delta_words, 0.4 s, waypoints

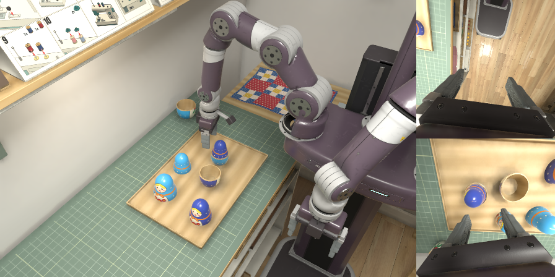R 8 928 961, 1 100 0, -34 1 -94, 67. L 256 772 446, 0 100 0, 84 0 -55, 94. Base. Camera 1071, 0 69 72, 100 0 0

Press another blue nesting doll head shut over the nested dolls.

R left 99 down 16 near 23 cw 22 L right 0 tipaway 0 B500500500
